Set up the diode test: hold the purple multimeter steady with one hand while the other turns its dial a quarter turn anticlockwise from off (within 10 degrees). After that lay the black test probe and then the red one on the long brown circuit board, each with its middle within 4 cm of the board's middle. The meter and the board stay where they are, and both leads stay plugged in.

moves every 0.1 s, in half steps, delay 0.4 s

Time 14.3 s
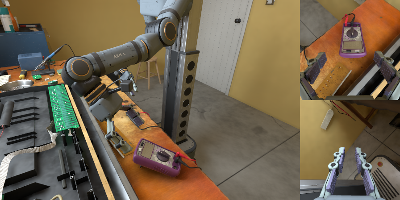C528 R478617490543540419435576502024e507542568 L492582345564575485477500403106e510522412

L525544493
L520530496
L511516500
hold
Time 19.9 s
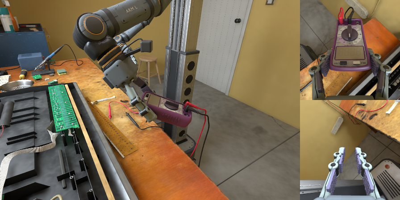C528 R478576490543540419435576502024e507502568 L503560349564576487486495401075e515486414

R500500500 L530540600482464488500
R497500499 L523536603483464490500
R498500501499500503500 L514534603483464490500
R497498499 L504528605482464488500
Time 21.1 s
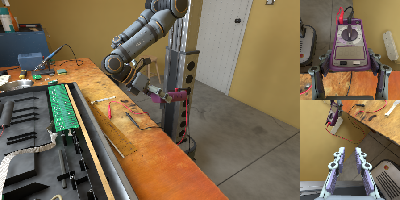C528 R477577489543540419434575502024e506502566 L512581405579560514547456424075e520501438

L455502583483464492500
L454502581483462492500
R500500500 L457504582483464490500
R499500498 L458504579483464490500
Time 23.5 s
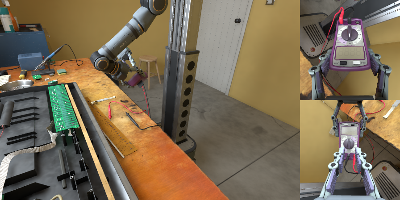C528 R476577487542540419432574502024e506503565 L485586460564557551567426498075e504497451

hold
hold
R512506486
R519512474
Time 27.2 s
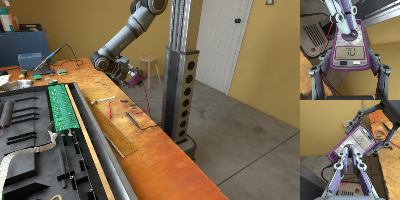C528 R481583476567523430426521436008e482506545 L485586459564557551567426498075e504497451

R498498501474476524500
R498498501474476524500
R498498501475478522500
R500498500476480521500
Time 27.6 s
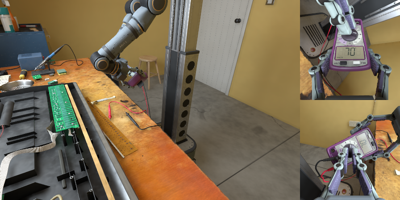C528 R481583475574522436434501425008e477505541 L485586459565557551567426498075e504497451

R500498500478482520500
R500498500483484516514
R501498502489490509512
hold
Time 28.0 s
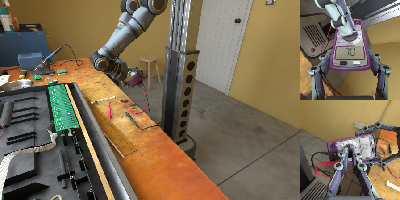C528 R480583475580523444448479417008e471504537 L485586459564557551567426498075e504497451

hold
hold
hold
R499498503
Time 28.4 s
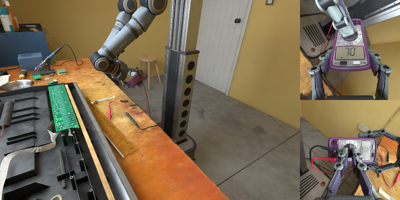C528 R480583475583525450460464416009e468502534 L485586459565557551567426498075e504497451

R485494511
R471488519
R459486526502502499500
R462486527
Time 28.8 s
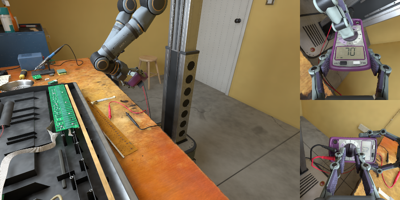C528 R480583475583525450460464416020e468502534 L486586459565557551567426498075e504497451

R474488520
hold
R501496502
hold
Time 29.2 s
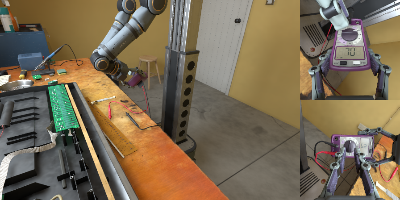C528 R473582479583525450459465416020e467503537 L485586459565557551567426498075e504497451

hold
R510486522500500500504 L514496477503508503500
R517472545 L526496450509516505500
R530456570 L541494423512526508500
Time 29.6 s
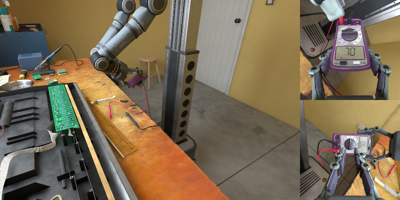C528 R472581480583525449459465416020e466503538 L485586459565557551567426498075e504497451

R538446582 L550492413516530511500
R541444585500500500500 L553490405516534513500
R538448584 L553488405517536510500
R532452573 L550488409517538510500
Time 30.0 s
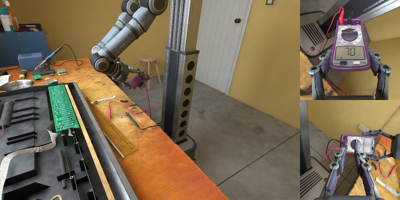C528 R473578485582526450459465416024e473505543 L488586453567556548568427491075e505497449

R528458564497500497500 L548488410517538510500
R523464553 L549488411517538510500
R521472543 L548486414517538510500
R514482527499500498500 L545486417518538512500
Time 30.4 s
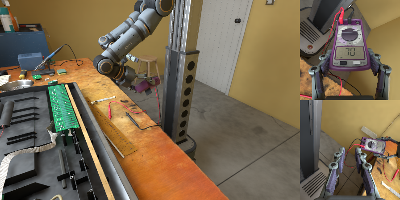C528 R480568500582527449460465416024e490506559 L498585436572557539569435468075e510499444

L543486418518538512500
L540486415517538510500
L534486413517536510500
L529484411517536510500
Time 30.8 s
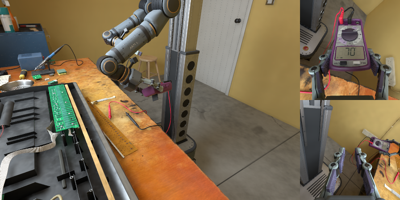C528 R483562509582526449459464416024e497504571 L506583419576559528562445445075e516500441

L524484409517538510500
L514482407517538510500
L504476404517538510500
L496468404517536510500
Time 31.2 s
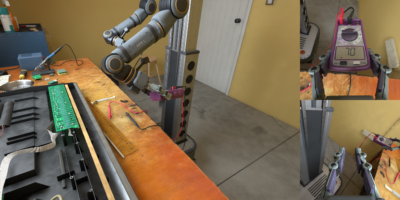C528 R484562510582526449459465416024e497503572 L514580401577562515549459423075e523501436

L487462403517538510500
L478456405517538510500
L472450405517538508500
L467444408517536508500
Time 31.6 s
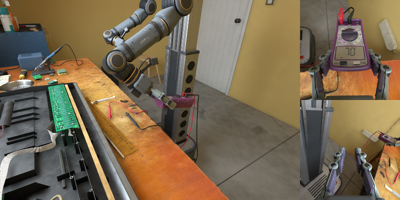C528 R484562510582526449459465416024e497503572 L515576383575566504530471409075e524498429

L465440413518536507500
L462438418517534508500
L464440426514532507500
L467444438513528505500
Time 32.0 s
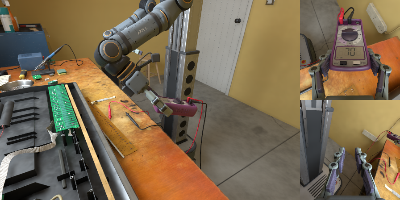C528 R484562510582526449459465416024e497503572 L511568364570571494508484402075e521493421

L470450445511524506500
L475456456509520505500
L480464465506516504500
L489476481504510500500
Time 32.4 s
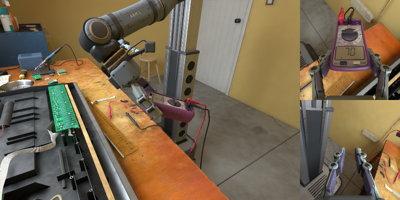C528 R484562510582526449459465416024e497503572 L504558349565575488488495401075e517487414

hold
hold
hold
hold
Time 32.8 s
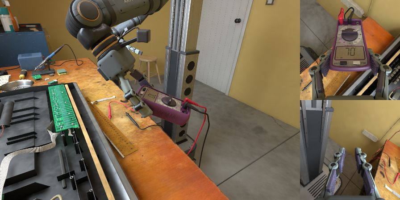C528 R484562510582526449459465416024e497503572 L500552342561578486477500403075e514482411

hold
R500500504 L500494504
L501494506
hold
